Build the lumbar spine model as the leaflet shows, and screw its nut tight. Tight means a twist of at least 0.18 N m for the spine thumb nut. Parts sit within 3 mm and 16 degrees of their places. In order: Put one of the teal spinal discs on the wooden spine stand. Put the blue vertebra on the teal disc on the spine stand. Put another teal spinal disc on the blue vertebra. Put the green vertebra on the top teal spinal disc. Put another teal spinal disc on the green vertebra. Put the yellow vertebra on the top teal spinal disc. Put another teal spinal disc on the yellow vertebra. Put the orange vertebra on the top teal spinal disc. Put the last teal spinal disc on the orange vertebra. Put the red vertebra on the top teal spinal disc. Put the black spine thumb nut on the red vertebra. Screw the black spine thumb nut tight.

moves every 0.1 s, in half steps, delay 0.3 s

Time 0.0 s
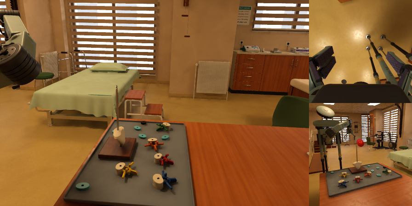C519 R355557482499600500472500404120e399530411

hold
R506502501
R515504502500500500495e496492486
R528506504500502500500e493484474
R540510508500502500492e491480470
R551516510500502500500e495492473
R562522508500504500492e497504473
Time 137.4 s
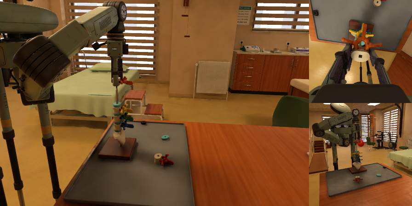C519 R464549456499600499507499400042e435523378

R500508500
R500510500
R500510500
R502510499
R500508500
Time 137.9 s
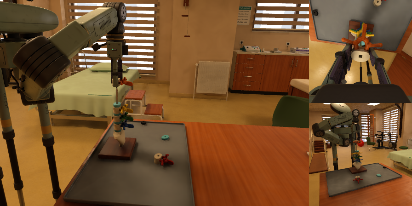C519 R464551456499600499507499400042e435523378

R500508500
R500510500
R500510500
R499510498
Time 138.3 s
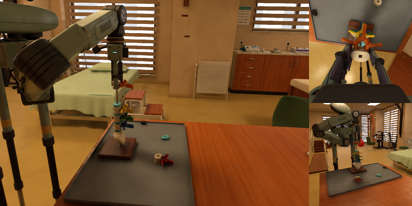C519 R464553456499600499507499400042e435524377

R499510498
R500508500
hold
R500502500
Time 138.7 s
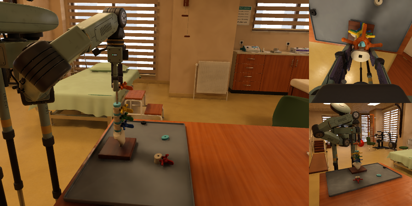C519 R464555456499600499507499400042e435525377

hold
hold
hold
R500504500
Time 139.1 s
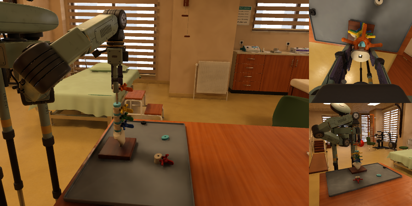C519 R464556456499600499507499400042e435526377

R498510501
R500516500
R499518498
R499522498
R500526500
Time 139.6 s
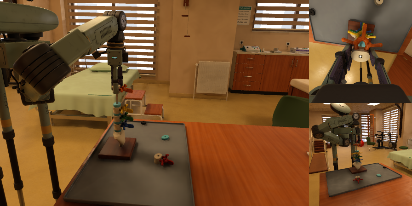C519 R464558456499600499507499400042e435527376

R500528500e497506495
R500526500
R498522501
R498518501
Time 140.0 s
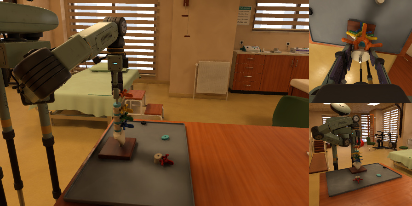C519 R464563456499600499507499400042e435529375

R498512501
R498508501
hold
R500502500
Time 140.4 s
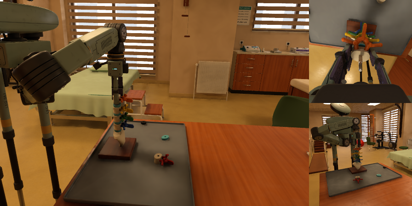C519 R464568456499600499507499400042e435531374

hold
hold
R498500501500500500515
R498500501500500500512
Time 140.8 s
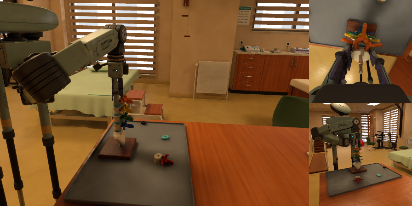C519 R464569456499600499507499400042e435531374

hold
hold
hold
hold
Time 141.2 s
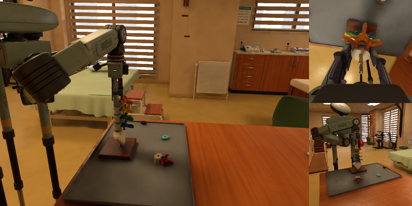C519 R464569456499600499507499400049e435531374

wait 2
R500488500
R500476500
R502462499
R503450498
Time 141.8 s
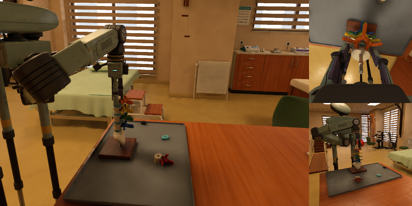C519 R464568456499600499507499400054e435531374

R509440499500504500500
R518436503500512500500
R538448504500522500500
R554466504500530500500e504460526
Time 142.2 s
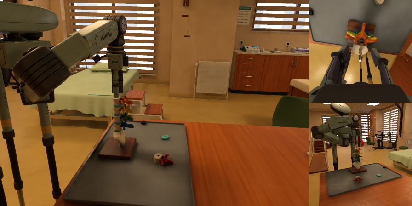C519 R464559456499600500507500400054e435528376

R561482507500536500500
R555494513499536498500
R548506520499536498500
R542516521500538500497
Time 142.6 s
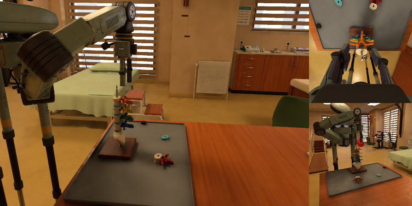C519 R473549457499600500488500401054e436520380

R538522523502538499500e524500520
R535524523501536497500e532514518
R534526524499536498500e529508520
R534524524500536500500e523498521
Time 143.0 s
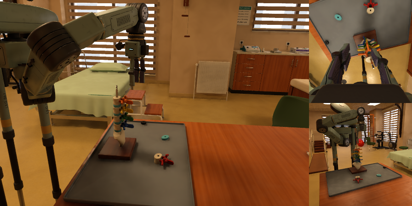C519 R483551461498600500461499408051e439515386

R531522523500536500500e526506519
R532522525501534497500e533520519
R532524525501536497500e530514521
R534522524500536500497e521502522
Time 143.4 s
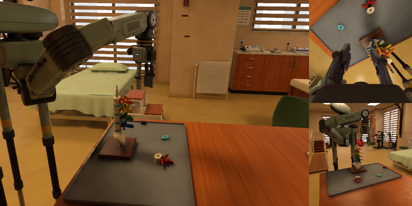C519 R491556466498600500437499422051e445516391

R534522524500536500500e528510525
R533522527501534497500e533524522
R533524527501534497500e529518524
R535526525500536500500e521506527
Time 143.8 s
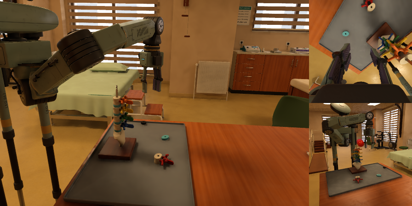C519 R498561472498600500418499443049e452518396

R532526525500536500500
R528526522499536498500
R525526522501536497497
R524528520502536499500e519518516
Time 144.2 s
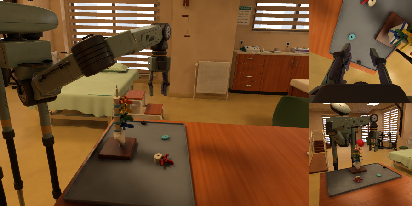C519 R505566478498600500406498467048e458521402

R522532517502536499500e525534513
R520538513500536500500e521530511
R516542511500536500500e513518509
R511544510499536498500e508512505
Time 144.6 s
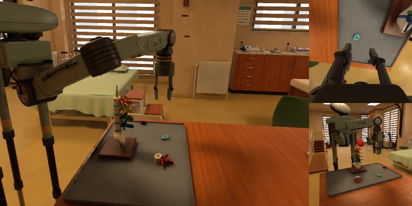C519 R511572482499600500400499493045e462523407

R508548505499536498500
R507552503502536499500
R504554502502536499500
R501554502500536500500
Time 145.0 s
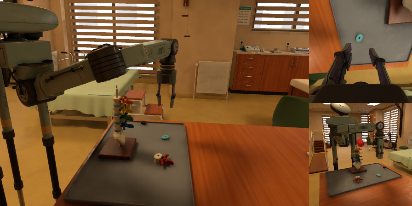C519 R514582485499600500402499521045e466528409

R501554502500536500500
R500554500500534500500
R499556498500530500500
R497558499500524500500
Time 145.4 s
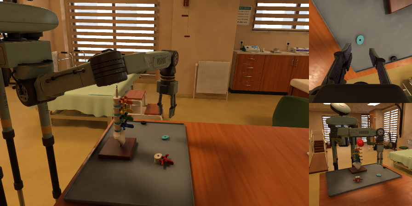C519 R515594485499600500412499547045e467531409

R498552501502514499500
R500546500
R502536499
R501524502
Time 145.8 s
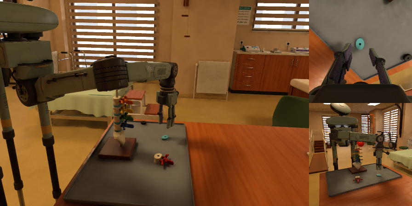C519 R515606485499600500423499564045e468535408

R501512502
R500504500
hold
hold
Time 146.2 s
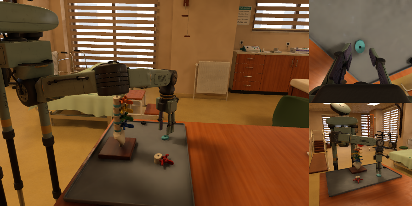C519 R515613485500600501424499565045e469539408

R502502499
R502506499
R500514500
R500518500
R502522499
R502524499
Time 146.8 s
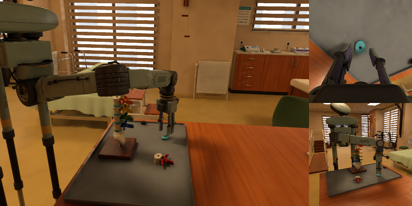C519 R515614485500600501424499565045e469540408

R500522500
R501518497
R501512497
R502508499
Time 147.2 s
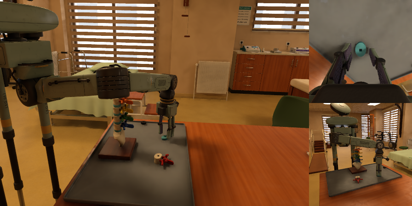C519 R515619485500600501424499565045e470542408

R500504500
R500502500
hold
hold
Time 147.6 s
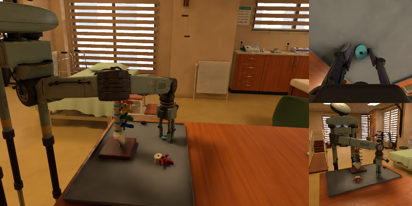C519 R516622485500600501424499565045e470544408

R500500500500498500477
hold
hold
hold
hold
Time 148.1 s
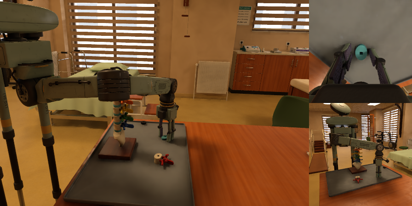C519 R516622485500600501424499565045e470544408

hold
hold
hold
hold
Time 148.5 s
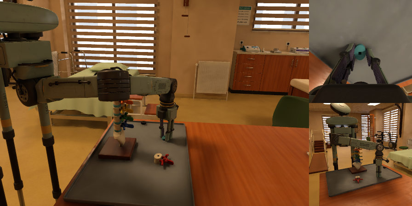C519 R516622485500600501423499564027e470544408

hold
R501498502
R501494502
R499490503
R498486501
R498484501
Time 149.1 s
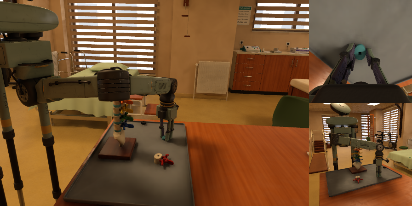C519 R516622485500600501424499564027e470544408

R500482500
R500474500
R500466500
R501456502
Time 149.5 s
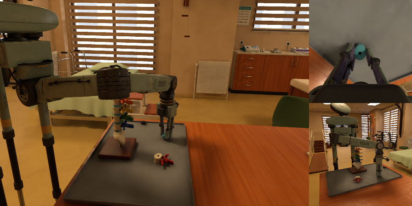C519 R515619485500600501424499564027e470542408

R503448501
R499438498498496501500
R494432499498492501500
R488434496500488500500
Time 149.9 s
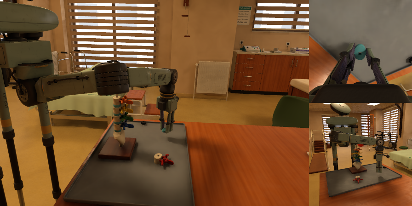C519 R516610485500600501423499564027e469539408

R483436492500486500500
R482434490500482500500
R479434489498480501500
R478434490498480501500e486484490
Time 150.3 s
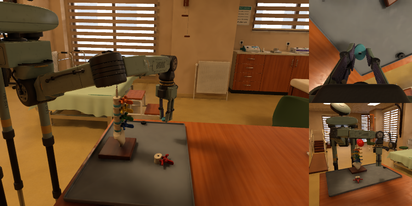C519 R514596484500600501419500559027e467532408

R476434492501480502500e494504487
R475432490501480502500e493500488
R473434486498482501500e486484490
R467436485498482501500
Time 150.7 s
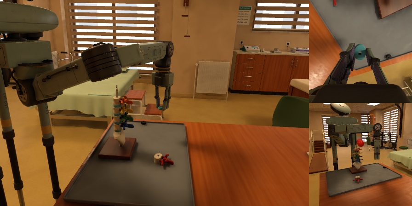C519 R509581482500600500411500546027e463526405

R466440483500482500500
R465442482501482502500
R464446480499482503500
R461452475498484501500
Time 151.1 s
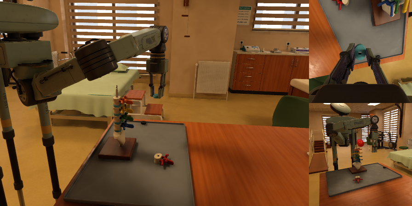C519 R502566479500600501406500533027e460524402

R460456473500484500500
R457458473500484500500
R454458475499486503500
R451462474499488503500
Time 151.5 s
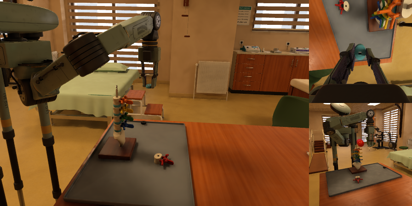C519 R494555474500600501402500521027e455520398

R449466468498490501500e460482473
R446476466498492501500e454484468
R442488468
R443496469
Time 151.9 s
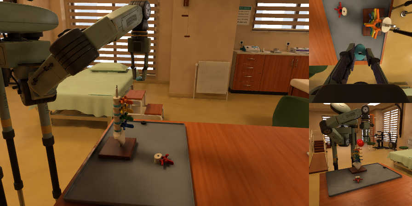C519 R484546468500600501401500510027e449518392

R446500470
R454502472501500502500
R464508476
R475518483
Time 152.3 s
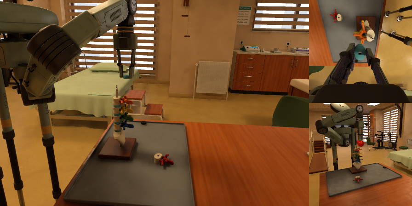C519 R471543461500600500400500507027e439516385

R483524492
R493522497
R500516500
R501508502
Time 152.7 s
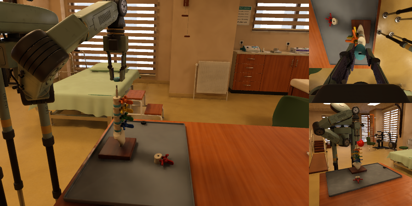C519 R464546456500600501400500507027e434520379

hold
R500500500
hold
hold
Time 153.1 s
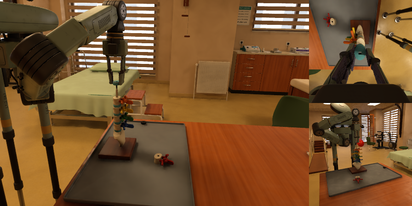C519 R464549456499600501400499507027e433521378

R499502498
R499504498
R499508498
R499510498
R500510500
R500510500
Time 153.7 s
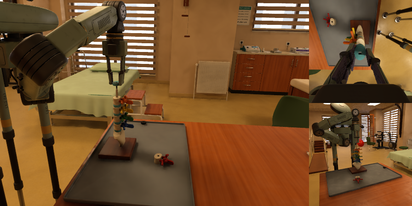C519 R463549456499600501400499507027e433522378

R500510500
R500510500
R500512500
R498512501
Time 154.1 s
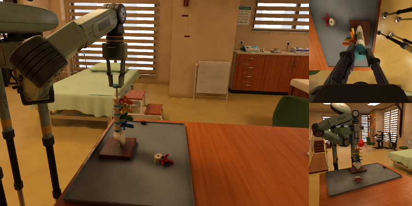C519 R463552456499600501400499507027e433523377

R498512501
R500510500
R500508500
R500506500
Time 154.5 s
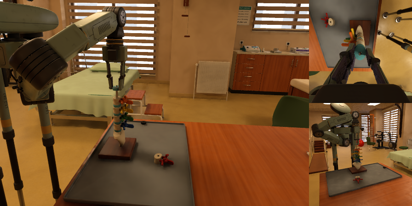C519 R463554456499600501400499507027e433524377

hold
hold
hold
R500504500
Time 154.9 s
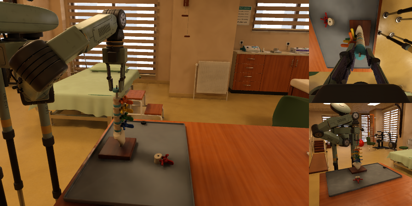C519 R463556456499600501400499507027e433525376

R500508500
R500512500
R498514501
R500512500
R500508500
